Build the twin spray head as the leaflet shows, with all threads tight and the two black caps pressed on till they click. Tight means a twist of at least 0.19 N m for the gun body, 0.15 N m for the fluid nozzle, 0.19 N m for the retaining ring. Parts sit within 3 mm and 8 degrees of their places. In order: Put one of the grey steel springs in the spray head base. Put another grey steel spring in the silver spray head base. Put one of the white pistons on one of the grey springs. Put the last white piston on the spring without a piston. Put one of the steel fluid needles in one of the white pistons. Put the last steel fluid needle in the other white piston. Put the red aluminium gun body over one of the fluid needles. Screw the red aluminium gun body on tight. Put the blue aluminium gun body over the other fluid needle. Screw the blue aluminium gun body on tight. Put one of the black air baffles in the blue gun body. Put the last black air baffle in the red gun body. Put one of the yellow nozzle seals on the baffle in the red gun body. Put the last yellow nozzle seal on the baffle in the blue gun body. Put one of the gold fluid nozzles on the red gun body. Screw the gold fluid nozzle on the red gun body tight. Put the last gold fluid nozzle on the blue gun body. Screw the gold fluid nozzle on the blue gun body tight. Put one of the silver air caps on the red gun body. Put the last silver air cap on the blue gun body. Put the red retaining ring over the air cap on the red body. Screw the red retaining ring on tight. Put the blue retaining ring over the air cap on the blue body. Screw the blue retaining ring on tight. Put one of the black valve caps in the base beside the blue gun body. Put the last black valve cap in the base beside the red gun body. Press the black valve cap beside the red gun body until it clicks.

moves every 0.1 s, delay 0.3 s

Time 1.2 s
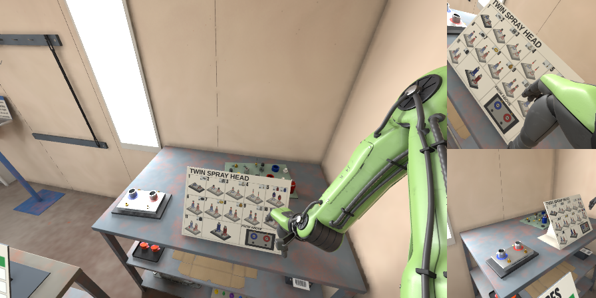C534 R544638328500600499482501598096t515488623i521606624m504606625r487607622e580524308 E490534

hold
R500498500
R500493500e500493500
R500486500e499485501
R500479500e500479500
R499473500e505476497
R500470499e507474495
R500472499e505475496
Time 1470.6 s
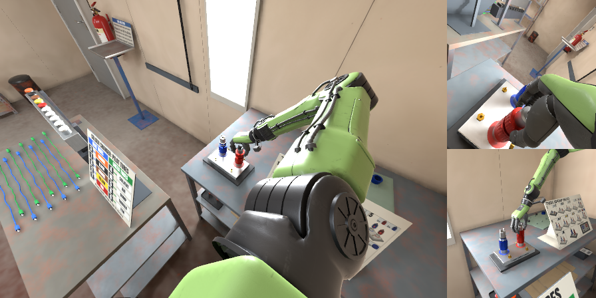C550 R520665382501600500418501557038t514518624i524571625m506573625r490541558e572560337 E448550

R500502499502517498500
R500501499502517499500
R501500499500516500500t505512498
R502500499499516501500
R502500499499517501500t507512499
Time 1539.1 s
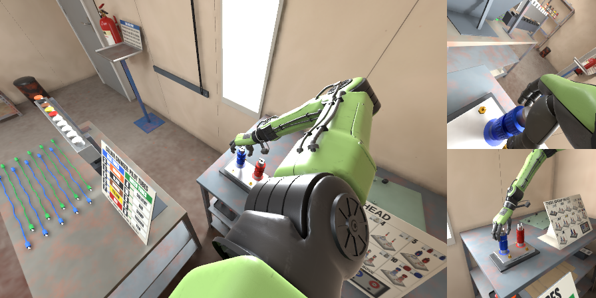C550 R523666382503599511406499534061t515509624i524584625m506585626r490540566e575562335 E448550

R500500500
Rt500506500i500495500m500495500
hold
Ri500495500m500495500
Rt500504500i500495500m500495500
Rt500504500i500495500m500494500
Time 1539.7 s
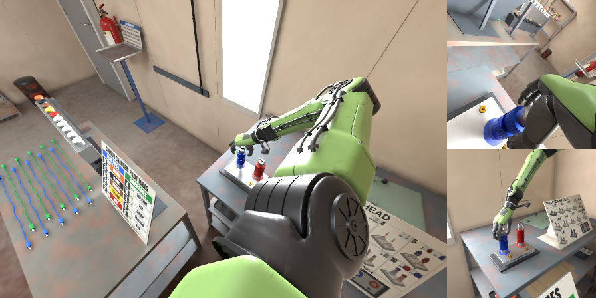C550 R523666382503599512406499533058t515510624i524583625m506584626r490540566e575562334 E448550

Ri500495500m500494500
Rt500504500i500495500m500494500
Rt500504500i500495500m500499499
Rt500499500i500495500
Rt500503500i499499500m500497499
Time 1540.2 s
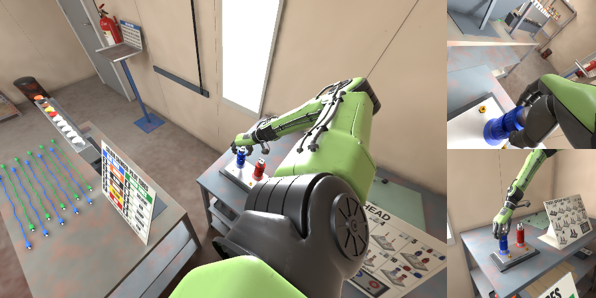C550 R523666382503599512406499533042t515517624i524574625m506575626r490540566e575562335 E448550

Rt500508499i499497499m500494499r500500498
Rt501512498i499496499m500493499r500500497
Rt501509499m500494499r500500497
Rr500500497
R500500500498503500500r500500497
R500500501496509501500r500500497
R500501501495514502500
R500501501494516503500t500509498r500501497
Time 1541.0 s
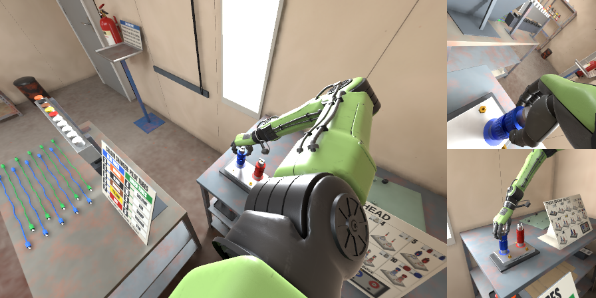C550 R523666382503599512406499533039t515519624i524572625m506573626r490540562e575562335 E448550

R500502501494517503500t500510498
R500502501495516502500i499495499m500494498r500501498
R500502500496516501500t502510498r500501498
R501502500497516501500
R501503500499516500500
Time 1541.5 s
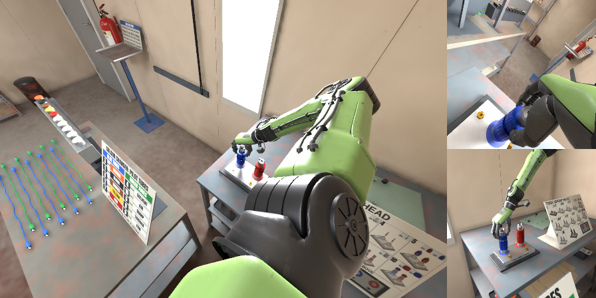C550 R523666382501600503416499554038t514519624i524572625m506573626r490541558e574561335 E448550

R501503499501516498500
R500502499502516498500
R500501499501516499500
R501500499500516500500
R502500499499516502500
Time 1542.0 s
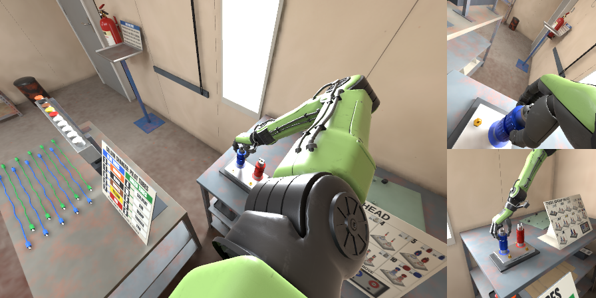C550 R523667383501600499434501575038t515519624i524572625m506573625r490542556e574561336 E448550

R501499499499516502500
R501499499499516500500
R500500499499516499500
R500500500500516501500
R500500499500516504500
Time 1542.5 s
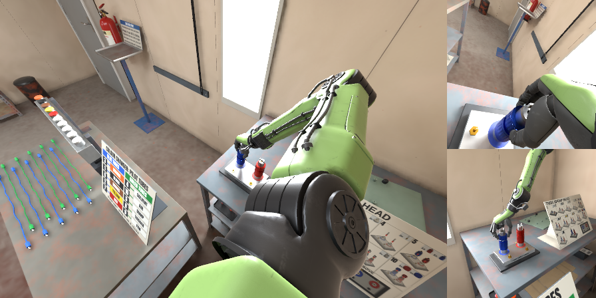C550 R523666382499600500458500591038t515519624i524572625m506573625r490542556e571558338 E448550

R501499499500516507500
R501499500499513507500
hold
Rt500505500i500497500m500497500
Rt500501500i500501500m500500501
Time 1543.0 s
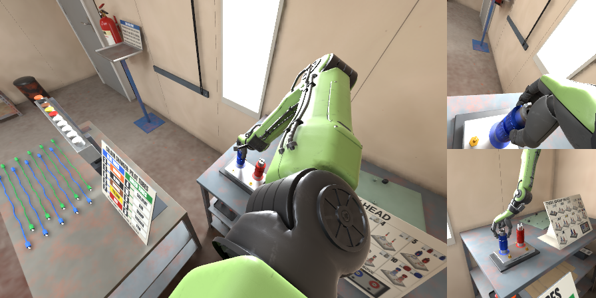C550 R523666382494600500486500599038t515519624i524572625m506574625r490542556e561553343 E448550

R500500499t500499500i500502500m500502500
Rt500498500i500503500m500503500
Rt500496500i500504500m500504500
Rt500492500i500509500m500507500r500499502
Rt500492500i500509500m500508500r500499505
Rr500498506
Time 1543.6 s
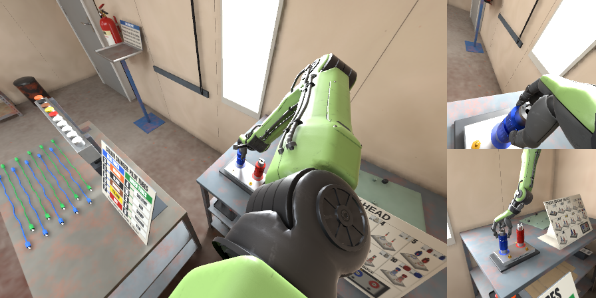C550 R523666382491600499491500600043t515517624i524575626m506576626r490542556e560553343 E448550

Rr500499506
Rr500500505
R500499500500497498500
R499500500501491494500r500500502
R498500500501486493500
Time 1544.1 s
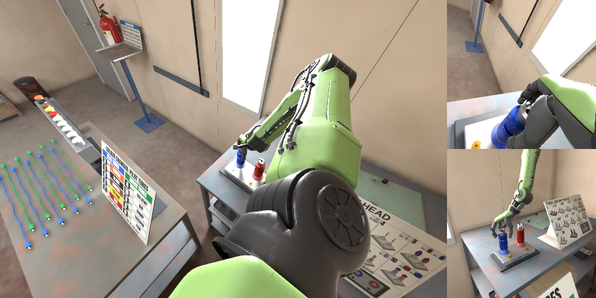C550 R523666382491600499491500600061t515509624i524584626m506585626r490540563e560553343 E448550

R498500500500484494500
R500499500499484497500
R501500500500484500500
R501501499501484501500
R500501499501484499500
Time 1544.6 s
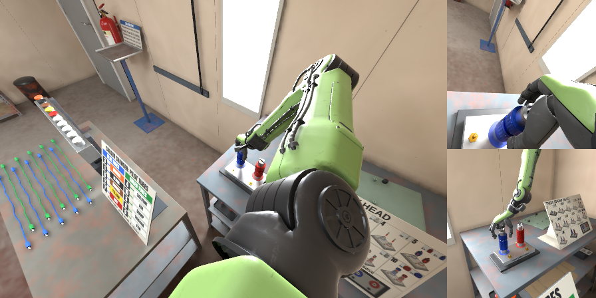C550 R523666382499600499475501597061t515509624i524584626m506585626r490540566e562553343 E448550

R499501500501484498500
R498501500501484499500
R499502500499484500500
R501500500498484502500
R501499500498484502500
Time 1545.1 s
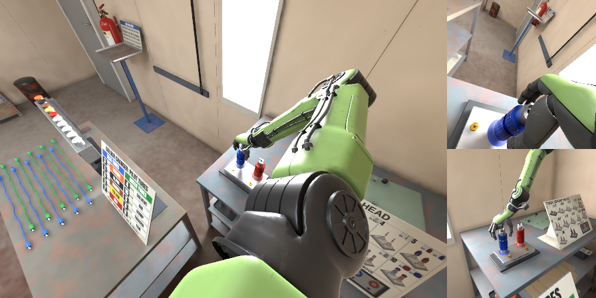C550 R523667382502600500448501585061t515509624i524584626m506585626r490540566e571559337 E448550

R501498500500485501500
R500498500502484500500
R499499499503484499500
R499499498504484498500
R499499499505485498500
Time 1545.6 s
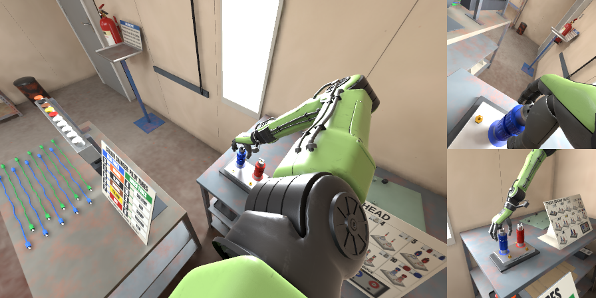C550 R523667382500600499424501565061t515509624i524584626m506585626r490540566e574561335 E448550

R500498499506485498500
R500499498506484498500
R500499498505487498500
hold
hold
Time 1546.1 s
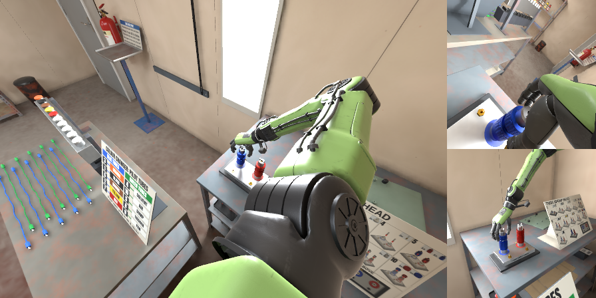C550 R523666382503600508409499541061t515509624i524584626m506585626r490540566e574561335 E448550

hold
Rt500506501i500495500m500495500
hold
Rt500505500i500495500m500495500
Rt500503500i500495500m500495500
Rt500503500i500495500m500494500
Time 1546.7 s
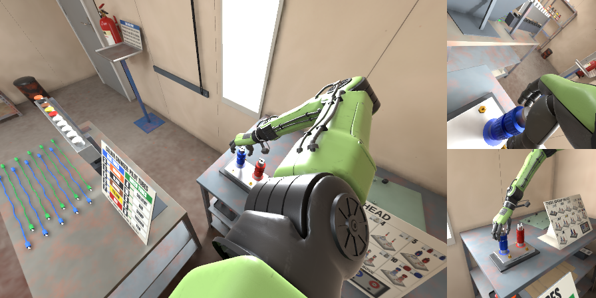C550 R523666382503599512406499533059t515510624i524583626m506584626r490540566e574561335 E448550

Rt500504500i500495500m500494500
Rt500504500i500494500m500494500
Rt500505500i500494500m500494500
Rt500500499i500494500m500499500
Rt500504499i499498499m500497499
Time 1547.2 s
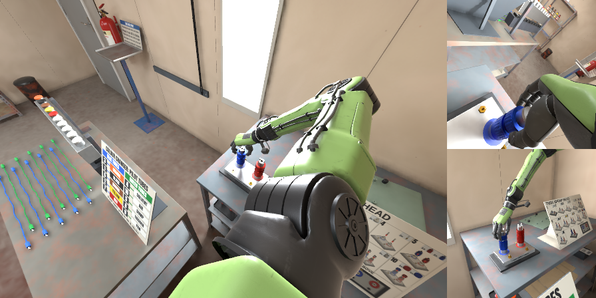C550 R523666382503599512406499533043t515517625i524575626m506575626r490540566e574561335 E448550

Rt501510498i499497499m500496498r500500498
R501500499r500500497
hold
Rt500508499i500496499r500500497
R500499500499503500500m500495498r500500497
R500500500496509501500
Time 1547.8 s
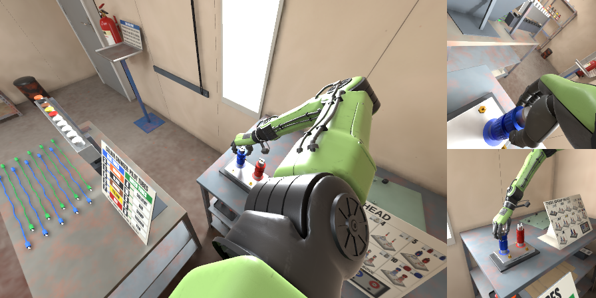C550 R523666382503599512406499533039t515518624i524572625m506573626r490540564e574561335 E448550

R500500501495514502500m500495499r500500497
R500501501494516503500
R501501501495516503500
R501501501495516502500t502508499r500501498
R500502501496516501500
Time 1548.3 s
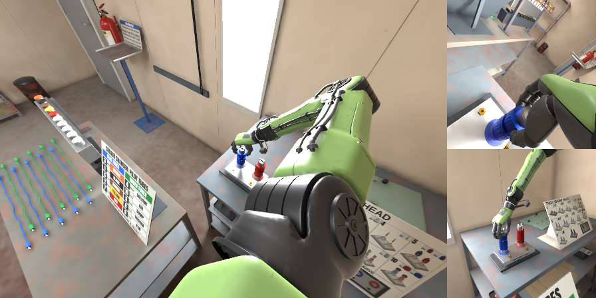C550 R523666382503600507410499543039t514519624i524572625m506573625r490540560e574561335 E448550

R500502500497516501500t503510499i499495499m500494499
R500502500499516500500t503511498r499501499
R500502499501516498500t503512498i499495499
R500502499502516498500m500494498r500501499
R500501498501516499500r500501499
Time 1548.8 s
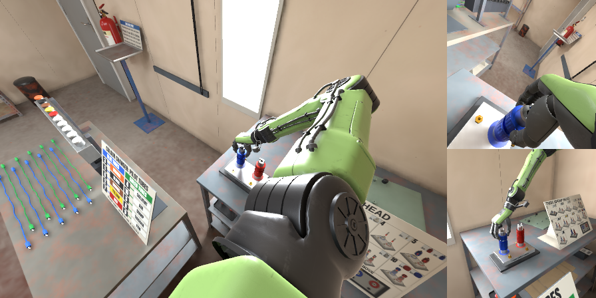C550 R523666382500600499426501567038t514519624i524571625m506572625r490541557e574561335 E448550

R500500499500516500500
R500499499499516502500
R501499499499516501500
R500499499499516500500
R499499499499516500500
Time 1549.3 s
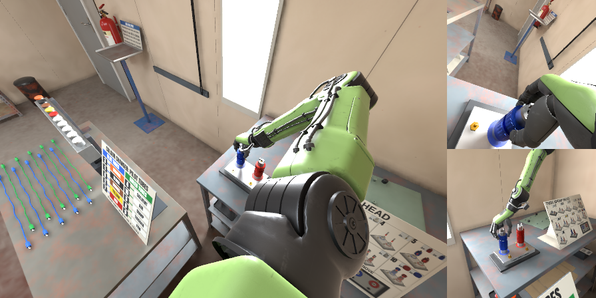C550 R523667382501600500448501585038t515519624i524572625m506573625r490543555e572559337 E448550

R499500499500516501500
R500500499500516504500t502509499
R501499499500516507500t502510499i498493499
R501499499500513507500
hold
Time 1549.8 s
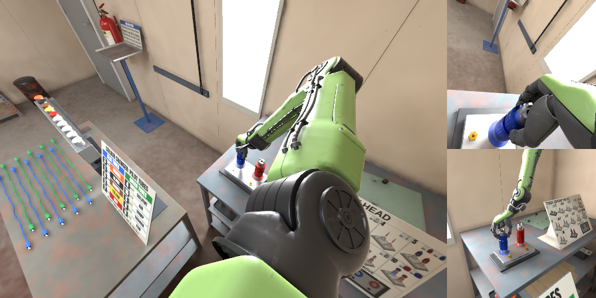C550 R523666382499600499475501597038t515520624i524572625m506573625r490543555e563554342 E448550

Rt501505499i500496499m500497499
Rt499500500i501500500m500499500
Rt500498500i500501500m500501500
Rt500497500i500503500m500503500
Rt500496500i500504500m500504500
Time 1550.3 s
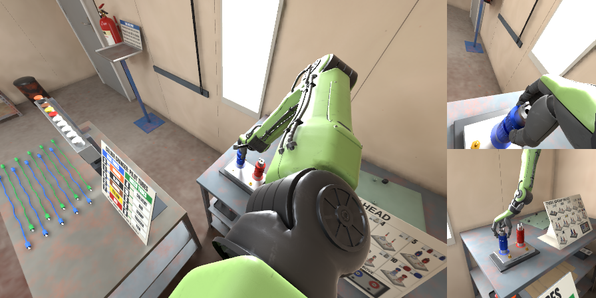C550 R523666382491600499492500600039t515519624i524573625m506573625r490543555e561553343 E448550

Rt500493500i500508500m500508500r500499503
Rt500493500i500509500m500509500r500498506
Rr501497507
Rt500497500m500503500r500499506
Rr500500504
R499500500500497498500i499500500r500500503
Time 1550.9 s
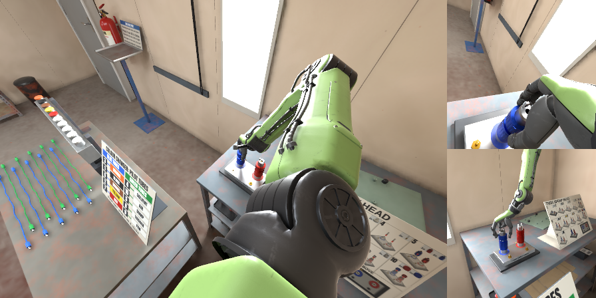C550 R523666382491600499491500600055t515512624i524582626m506582625r490542558e561553343 E448550

R499500500500491495500
R498500500500486493500
R498500500500484494500
R500500500500484496500
R501500500500484500500
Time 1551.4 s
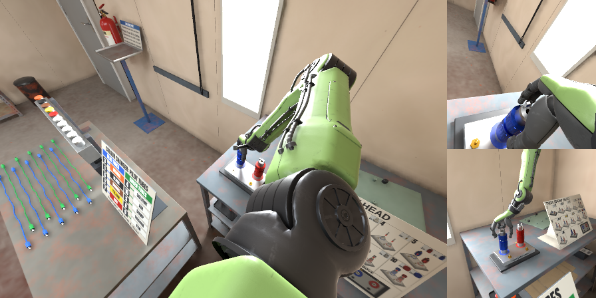C550 R523666382494600499486500599061t515509624i524585625m506585625r490540566e561553343 E448550

R501501499501484501500
R500501499502484500500
R499501499501484498500
R498502500500484498500
R499501500499484500500
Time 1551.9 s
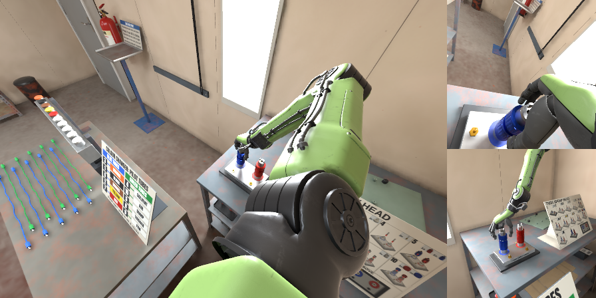C550 R523666382500600499458501591061t515509624i523585625m506585625r490540566e569557338 E448550

R500500500498484502500
R501499500499484502500
R501499500500484501500
R500499500502485500500
R499498499503485499500
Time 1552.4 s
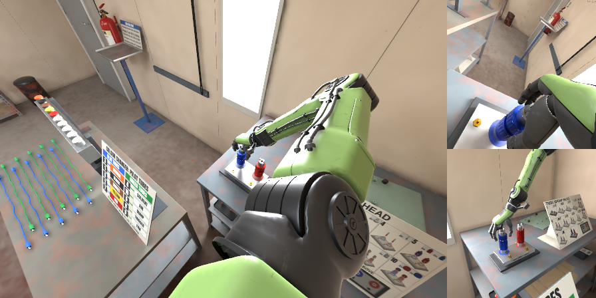C550 R523667382501600499434502575061t515509624i523585625m506585625r490540566e574560336 E448550

R499498498504484499500
R500498498505484498500
R500499499506484498500
R500499499506484497500
R499499499505488498500
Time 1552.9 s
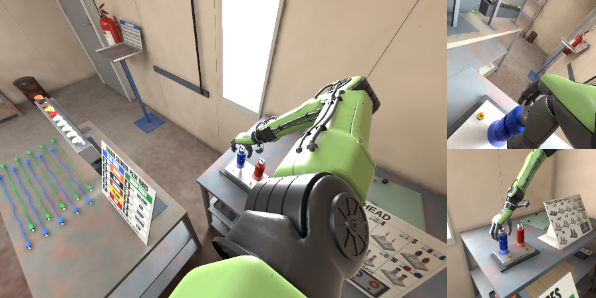C550 R523666382501600502415500553061t515509624i523585625m506585625r490540566e574561335 E448550

R499499499502494499500
hold
R501500500
hold
Rt500505500i500495500m500495500
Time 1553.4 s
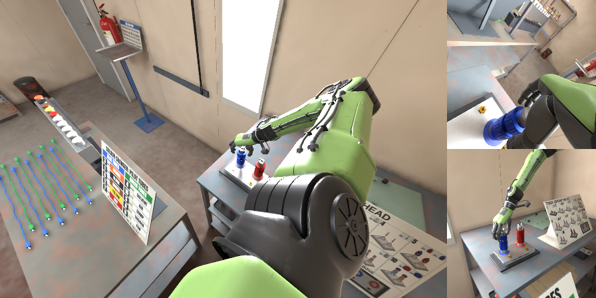C550 R523666382503599512406499533061t515509624i523585625m506585625r490540566e574561335 E448550

hold
Rt500505500i500495500m500495500
Rt500504500i500495500m500495500
Rt500504500i500495500m500495500
Rt500504500i500495500m500495500
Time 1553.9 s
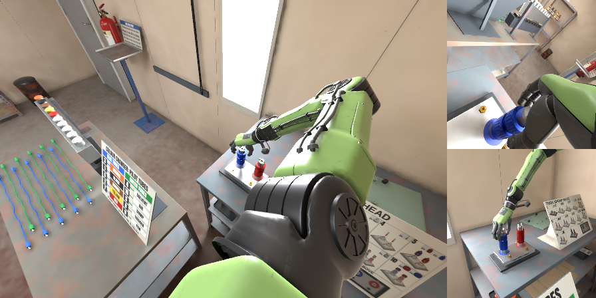C550 R523666382503599511406499533054t515512624i523581625m506581625r490540566e574561335 E448550

Rt500504500i500495500m500495500
Rt500504500i500495500m500495500
Rt500504500i500499500m501500500
Rt500503499i500498499m500498499
Rt501507499i500496499m500496499r500500498
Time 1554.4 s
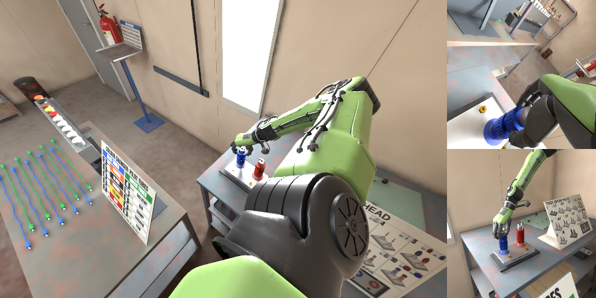C550 R523666382503599511406499533041t515518624i523574626m506575626r490540566e574561335 E448550

Rt501511498i500494499m500493498r500500497
Rr500500497
Rt501511498i499493499m500493498r500500497
R500500500499503500500r500500497
R500500500497509501500r500500497
R500501500495514502500r500501497
R500501500494516503500
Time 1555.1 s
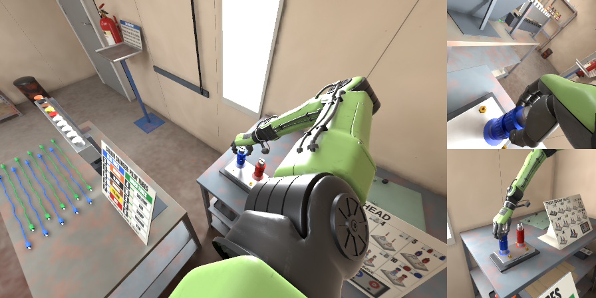C550 R523666382503599511406499533038t515519624i524572625m506573625r490540562e574561335 E448550

R500501500494517503500i499494499r500501498
R500502500495517502500
R500502500496516501500r500501498
R501502500497516501500
R501503500499516500500
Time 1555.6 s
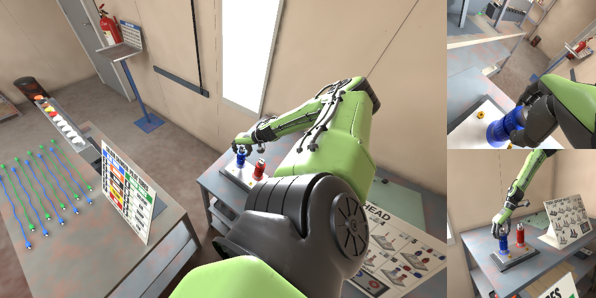C550 R523666382501600503415499553038t514519624i524572625m506573625r490541558e574561335 E448550

R500503499501516498500
R500502499501516498500
R500501499501516499500t503512498r500501500
R501500499500516501500
R501500500499516502500
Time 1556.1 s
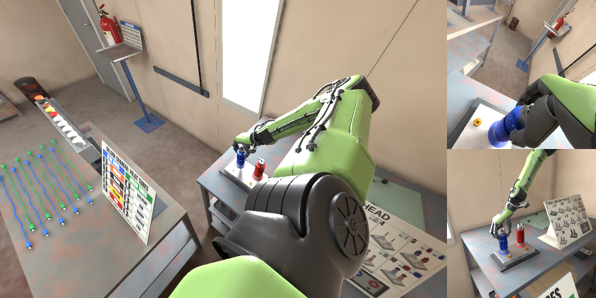C550 R523667383501600500434501575038t514519624i524571625m506573625r490542556e573560336 E448550

R501499500499516501500
R501499500499516499500
R500500499499516500500
R500500499500516502500
R500500499500516504500
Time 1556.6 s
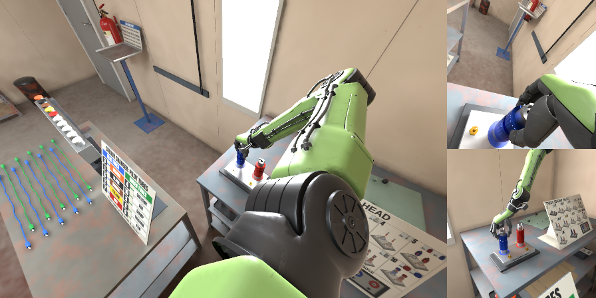C550 R523666382500600499458500591038t515519624i524572625m506573625r490543556e570557338 E448550

R501500499499516507500
R501500499499513506500
hold
R500499499500502501500t501506499i499497499m500497499
Rt499500500i500499500m500499500
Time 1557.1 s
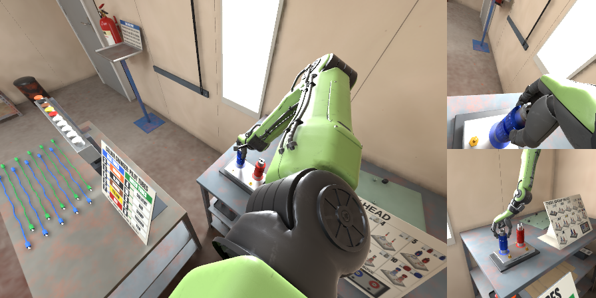C550 R523666382494600499486500599038t515519624i524572625m506573625r490543556e561553343 E448550

Rt500498500i500501500m500501500
Rt500497500i500503500m500502500
Rt500496500i500504500m500504500
Rt500493500i500509500m500508500r500499502
R500500500t500493500i500510500m500509500r500499505
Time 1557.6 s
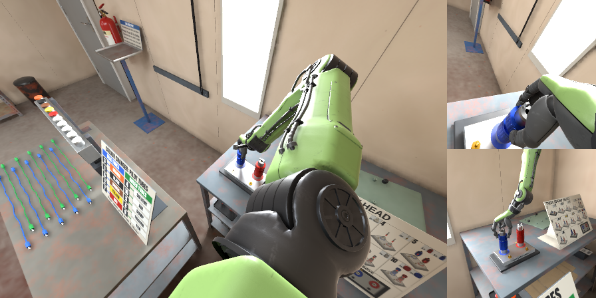C550 R523666382490600500492500600041t515518624i524573626m506574625r490543556e561553343 E448550

Ri500507500r500499505
Rr500499506
Rr500499505
R500500500500496498500r500499504
R499500500500490494500r500499502
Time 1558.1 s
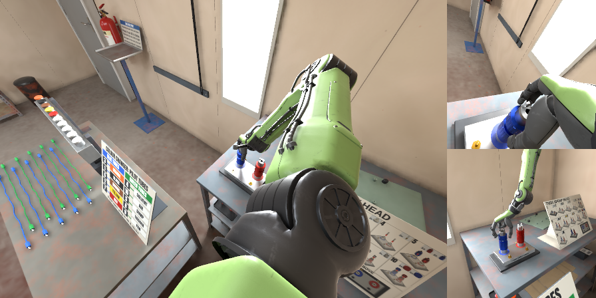C550 R523666382491600499492500600059t515510624i524584626m506584625r490542560e561553343 E448550

R499500500500486493500
R498500499500484494500
R500499499500484497500
R501499499501484499500
R501500499501484500500
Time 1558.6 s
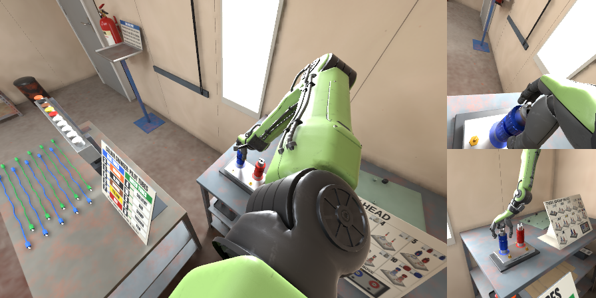C550 R523666382497600499480501598061t515509624i524585626m506585625r490540566e561553343 E448550

R499501499501484500500
R499502500501484499500
R499502500500484499500
R500501501499485500500
R500500501498485502500
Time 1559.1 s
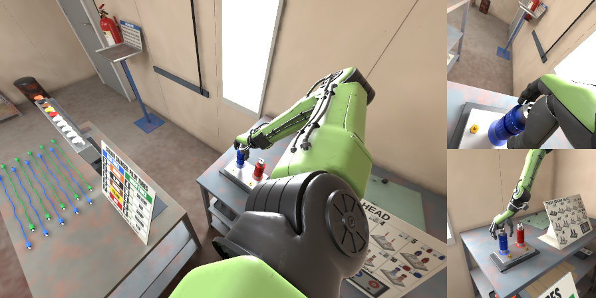C550 R523667382501600500453501588061t515509624i524585626m506585625r490540566e571559337 E448550

R500499500499484502500
R500498500500484501500
R500498500502484500500
R500499499503484499500
R500499498504484498500
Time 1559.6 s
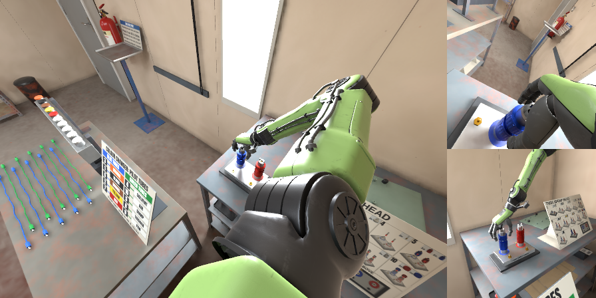C550 R523667382500600499430501571061t515509624i524585626m506585625r490540566e574561335 E448550

R500498499505485498500
R500498499506485498500
R499499498506484497500
R499499498505487498500
hold
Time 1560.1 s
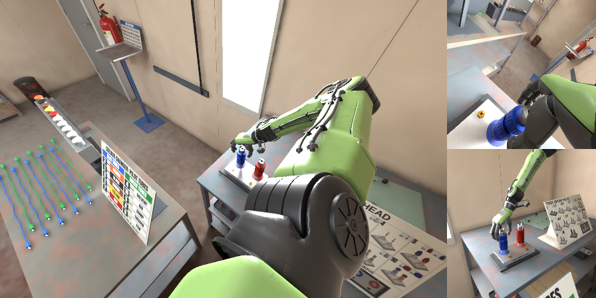C550 R523666382502600505412499548061t515509624i524585626m506585625r490540566e574561335 E448550

hold
hold
Rt500506500i500496499m500495500
R500500500
Rt500506500i500495500m500495500
Rt500504500i500495500m500495500
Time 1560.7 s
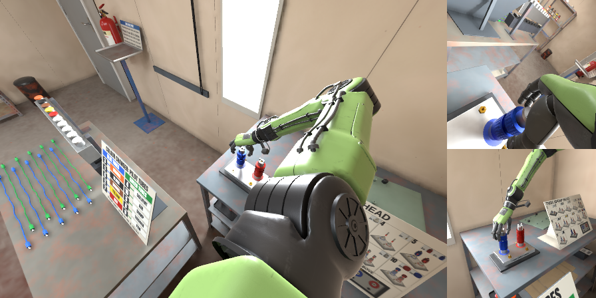C550 R523666382503599512406499533061t515509624i524585626m506585625r490540566e575562335 E448550

Rt500504500i500495500m500495500
Ri500495500m500495500
Rt500504500i500496500m500495500
Ri500496500m500495500
Rt500499500i500496500m500501500
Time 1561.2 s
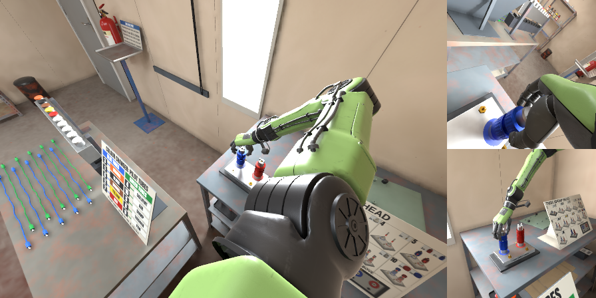C550 R523666382503599512406499533045t515517624i524577625m506577625r490540566e575562335 E448550

Ri500499500
Rt500504500m500497499
Rt501509499i499497500m500494499r500500497
R500500500499503500500t501512498i499495499m500493498
R500501501496509501500r500500497
R500501501494514502500t501512498i499494499m500493498r500500497
R500501501494516502500
